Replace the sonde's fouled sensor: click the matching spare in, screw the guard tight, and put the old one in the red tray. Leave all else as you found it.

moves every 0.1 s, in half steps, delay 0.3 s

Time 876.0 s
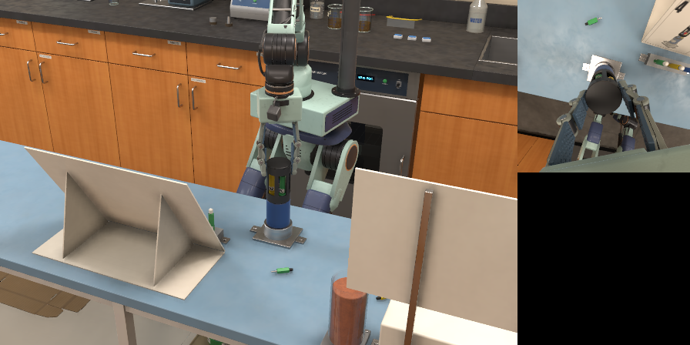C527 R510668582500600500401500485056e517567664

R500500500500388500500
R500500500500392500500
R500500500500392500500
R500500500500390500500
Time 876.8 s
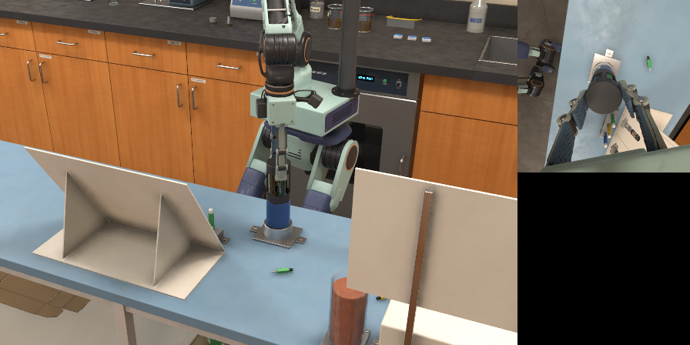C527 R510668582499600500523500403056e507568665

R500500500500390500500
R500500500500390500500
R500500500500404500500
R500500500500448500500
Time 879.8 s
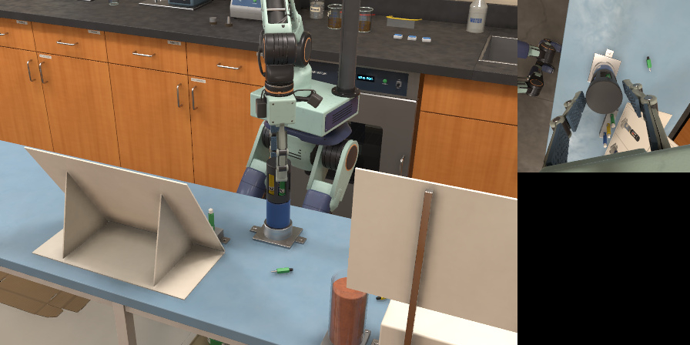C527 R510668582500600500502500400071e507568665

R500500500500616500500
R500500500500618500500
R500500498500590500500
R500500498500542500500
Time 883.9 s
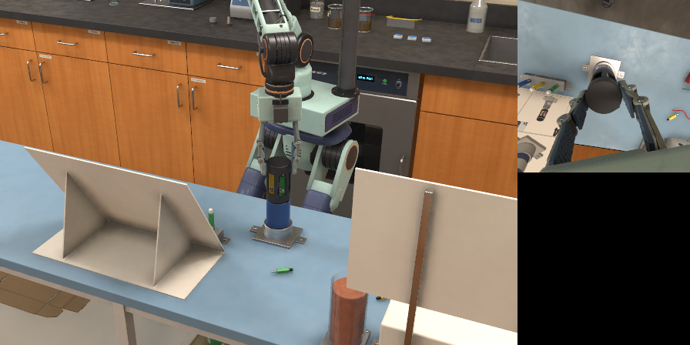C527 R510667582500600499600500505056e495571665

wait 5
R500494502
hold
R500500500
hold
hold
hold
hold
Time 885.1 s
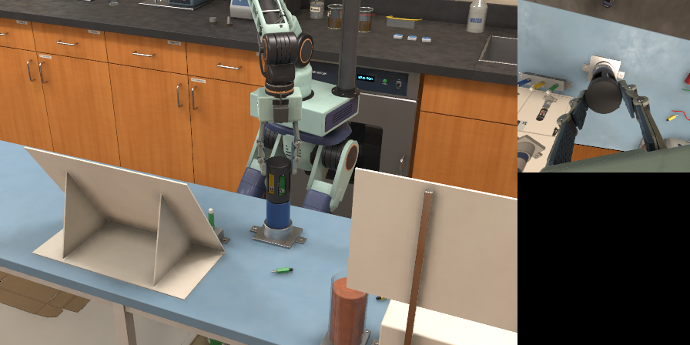C527 R510667582500600499600500505056e495571665

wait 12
R500500500500500500515
hold
hold
hold
hold
hold
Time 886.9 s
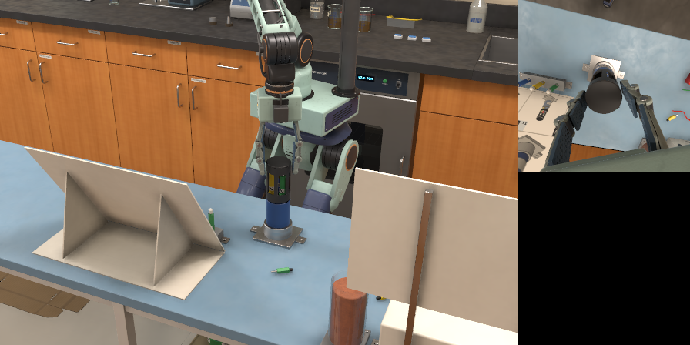C527 R510667582500600499600500505069e495571665

hold
R500500500500522500500
R500500500500570500500
R500500500500604500500
R502500500500616500500
R500498500500616500500
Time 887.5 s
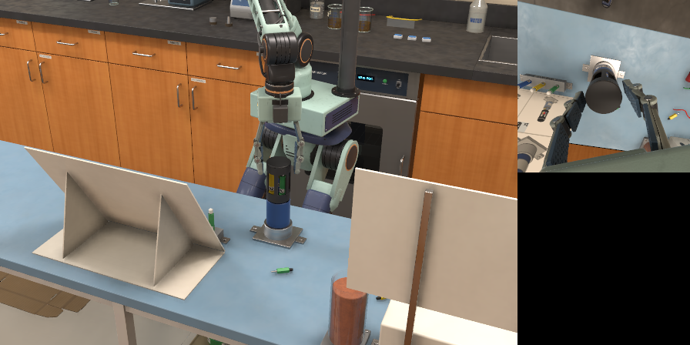C527 R509667582500600499600500498071e495571665

R500498500500618500500
R500500500500618500500
R500500500500618500500
R500500500500616500500
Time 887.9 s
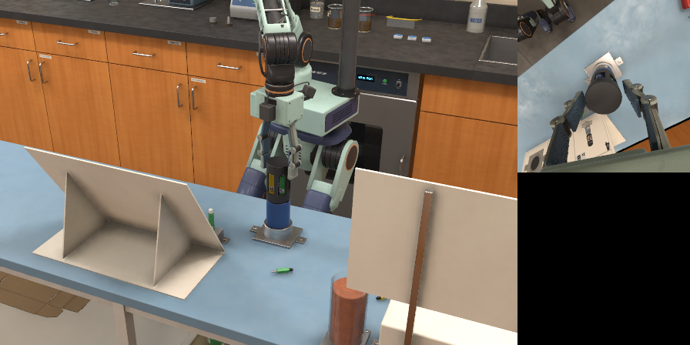C527 R510667582500600500565500424071e501569665

R500500502500616500500
R498500501500618500500
R498498500500616500500
R500500498502618500500
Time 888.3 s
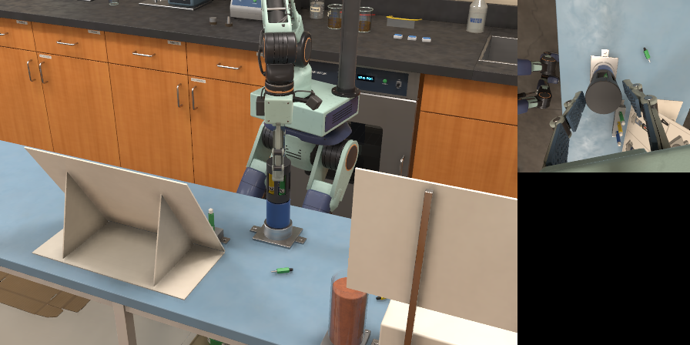C527 R510667582500600500482500402071e507567665

R502500499500618500500
R500500500500596500500
R498498501500550500500
hold
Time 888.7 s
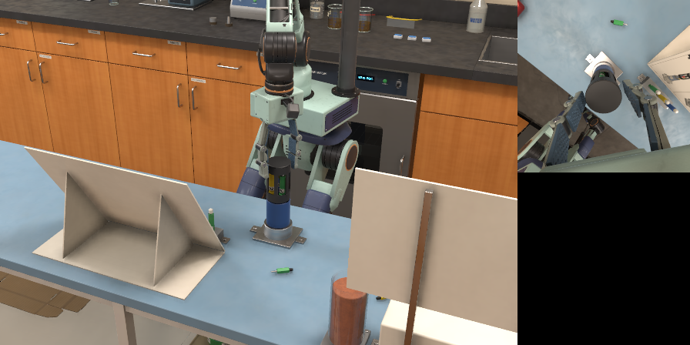C527 R510667582500600500418500443071e512567665

R500500500
hold
hold
R500500500500500500460
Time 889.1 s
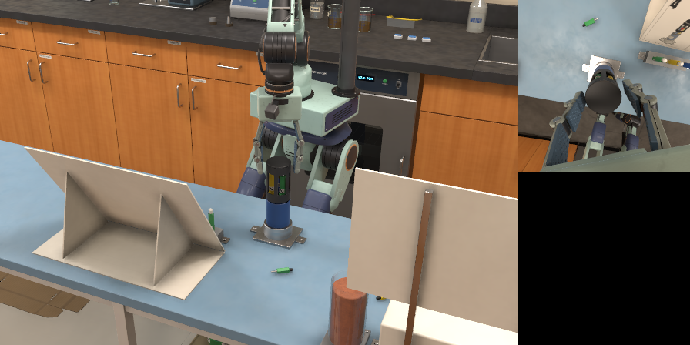C527 R509667582500600500400500496071e515567665

R500500500500500500460
R500500500500500500460
R500500500500500500460
R500500500500500500490
R500502500500500500490
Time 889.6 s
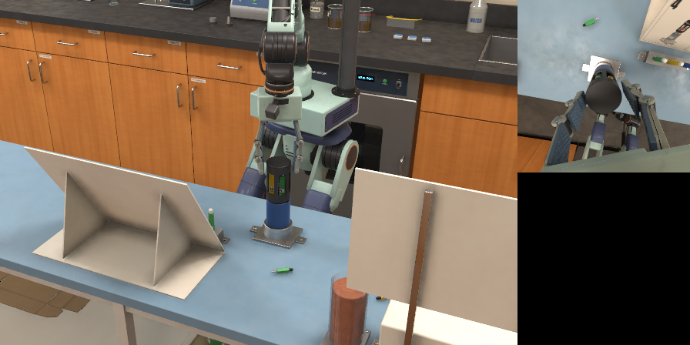C527 R510667582500600500400500495062e515567665

R500502500500500500490
hold
hold
R500500500
hold
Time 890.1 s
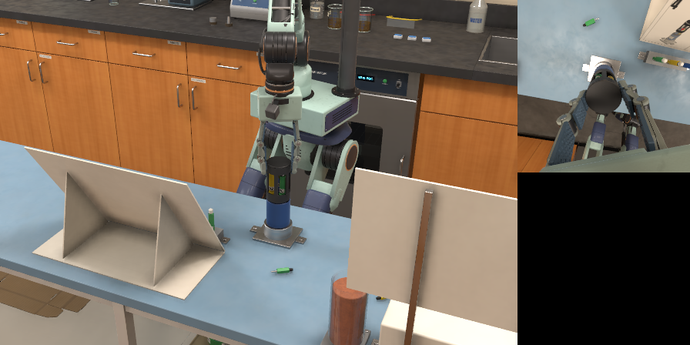C527 R510667582500600500400500495056e515567665

hold
R500500500500478500500
R500500500500434500500
R500500500500402500500
R500500500500392500500
R500500500500392500500
R500500500500390500500
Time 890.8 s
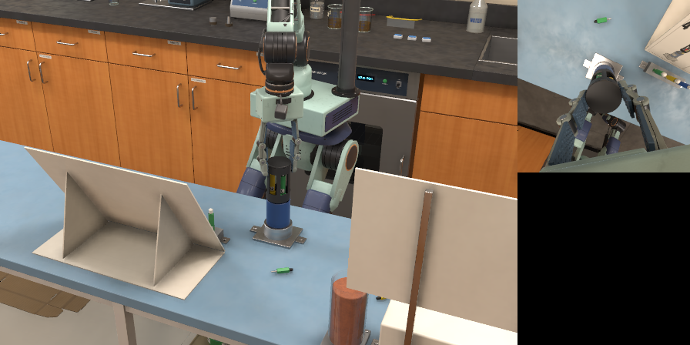C527 R510667582500600500407500463056e514567665

R500500500500388500500
R500500500500390500500
R500500500500392500500
R500500500500390500500
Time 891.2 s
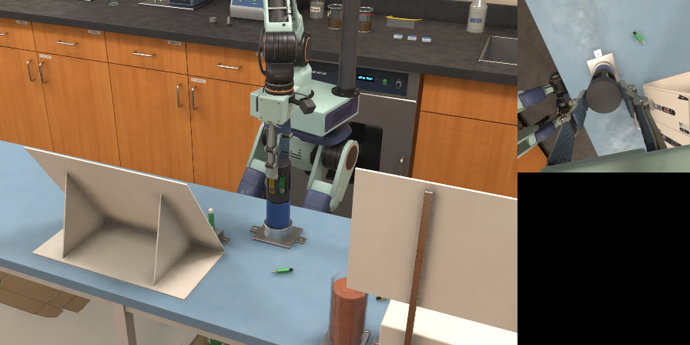C527 R510667582500600500465500406056e508567665

R500500500500390500500
R500500500500390500500
R500500500500390500500
R500500500500390500500
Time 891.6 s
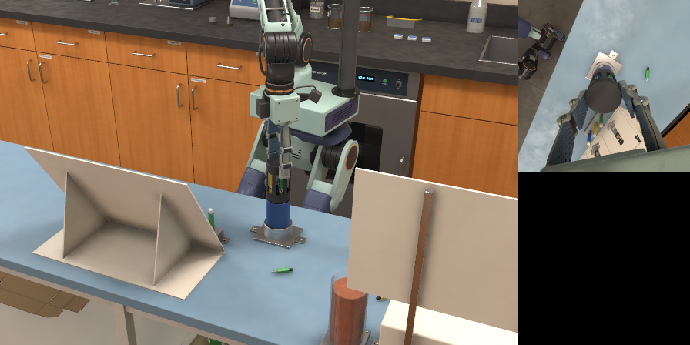C527 R510667582499600500546500411056e503568665

R500500500500390500500
R500500500500412500500
R500500500500456500500
hold
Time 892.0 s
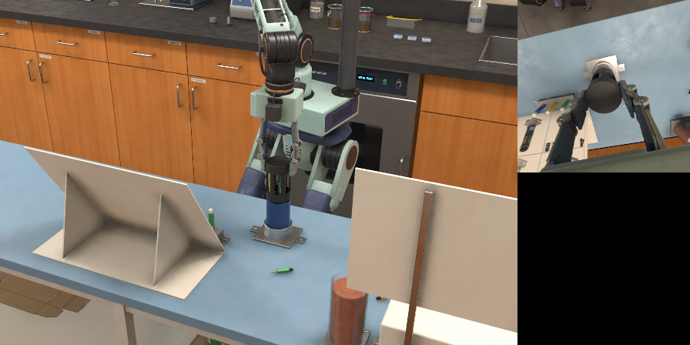C527 R510667582500600499597500475056e497570665

hold
R500498500500500500500
R500496500
hold
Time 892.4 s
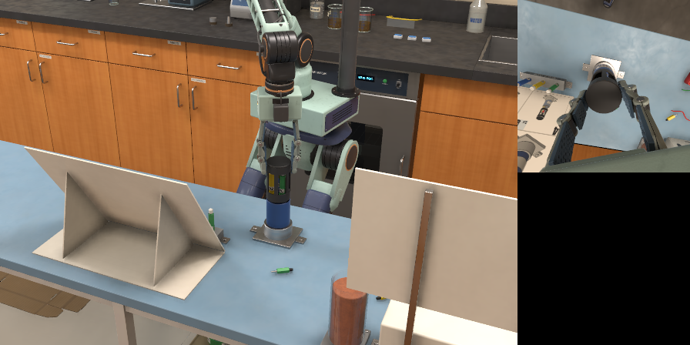C527 R510667582500600499600500506056e494572665

hold
R500500500500500500515
hold
hold
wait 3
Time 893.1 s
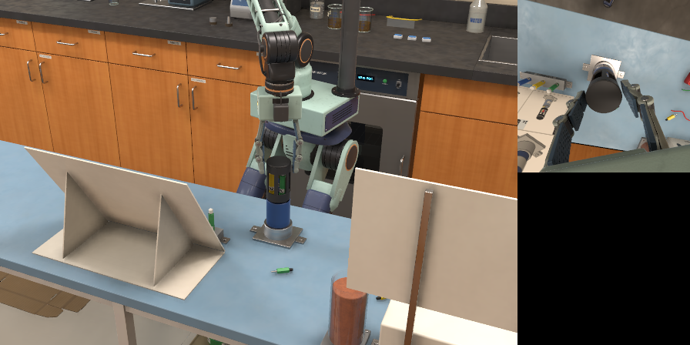C527 R509667582500600499600500506071e494572665

R500500500500518500500
R500500500500564500500
R500500502500602500500
R502500500500616500500
R502500500500616500500
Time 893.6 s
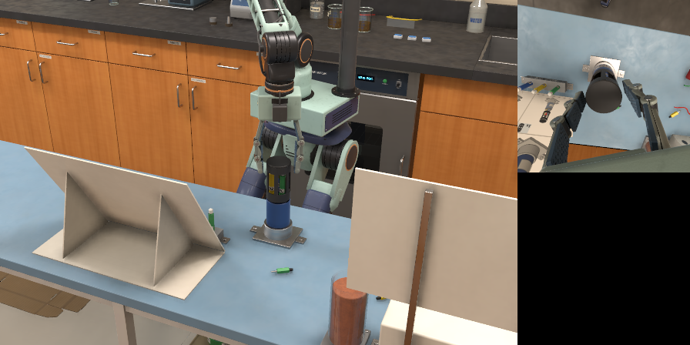C527 R510667582500600499600500500071e494572665

R500500500500618500500
R498500500500618500500
R500500498500618500500
R500500498500618500500
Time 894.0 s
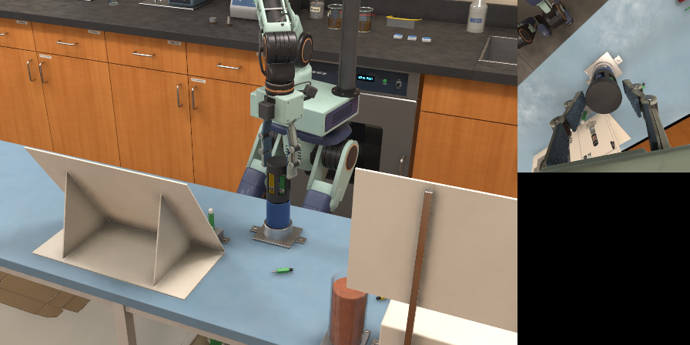C527 R510667582500600499559500419071e500569665

R500500500500618500500
R500498502500618500500
R500500500500618500500
R500500500500616500500
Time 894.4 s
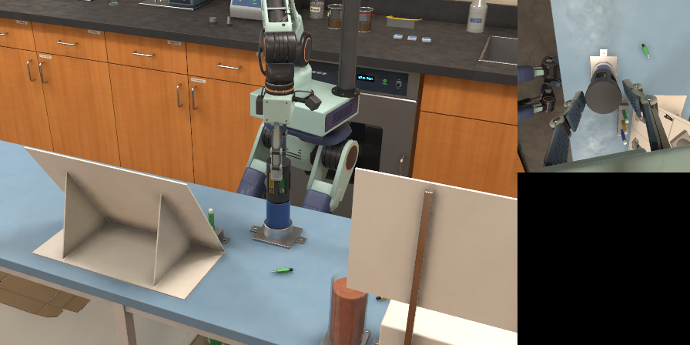C527 R510667582499600500474500404071e506568665

R500500500500616500500
R500500500500598500500
R502500500500554500500
R500500500
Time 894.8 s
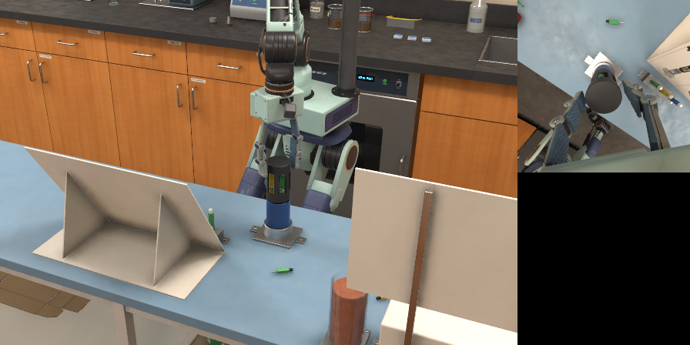C527 R510667582500600500408500460071e512567665

hold
R500500500500500500500
hold
R500500500
